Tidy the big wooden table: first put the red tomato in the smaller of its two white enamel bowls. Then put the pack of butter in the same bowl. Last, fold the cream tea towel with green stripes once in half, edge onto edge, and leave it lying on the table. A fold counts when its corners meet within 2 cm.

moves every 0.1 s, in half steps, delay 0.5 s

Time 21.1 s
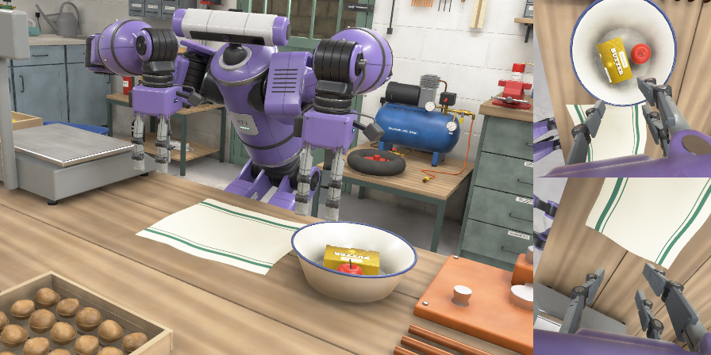C518 R445585526501600502473502404065e398536596 L526581469500600499467499406065e559527547

R520542454 L481570506501504503500
R514528471 L493548502
R505514485 L499524502
R502504494
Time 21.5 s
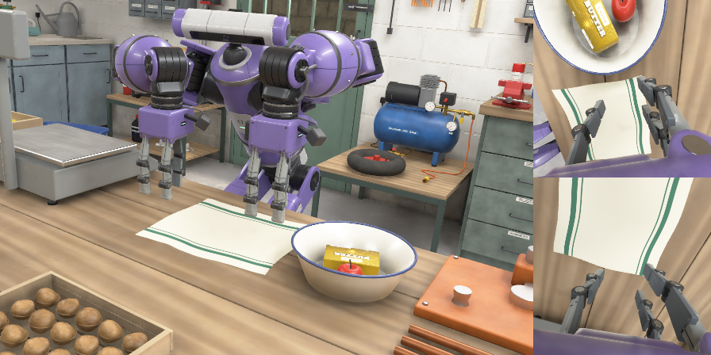C518 R453593510501600502455502411065e417540587 L506587476501600499455500411065e553526546

L502500501500500500500
hold
R498502499 L501502498
R500510500 L501510498
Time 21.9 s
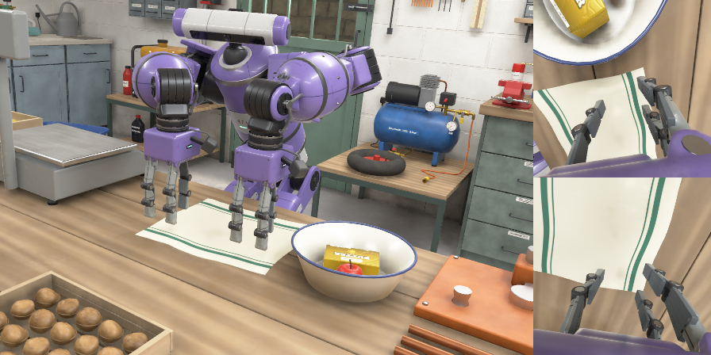C518 R457601502500600502452502412065e436545583 L501601477500600500452500412065e552530544

R500520500498500499500 L500520500
R501528498 L500528500
R498530499 L501530498
R500526500 L501528498
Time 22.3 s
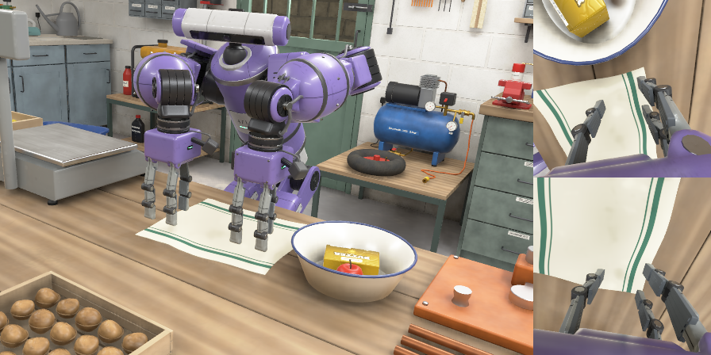C518 R457601501500600501452501412065e438545583 L502601477500600500452500412065e552530544

R498520499 L503522499
R500512500 L500512500
hold
L500500500
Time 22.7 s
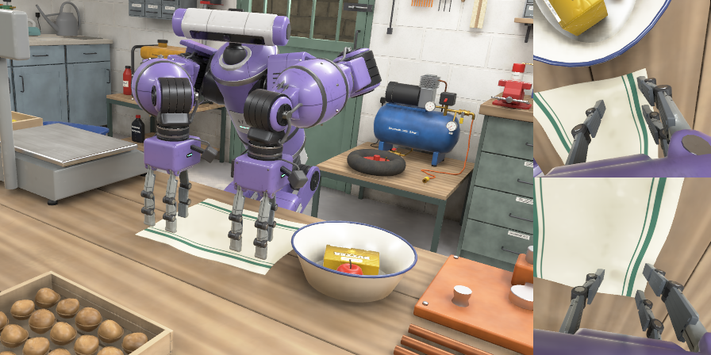C518 R457606501500600500452500412065e435548583 L502606477500600500452500412065e552531544

hold
hold
R500502500 L500502500
R500504500 L500504500
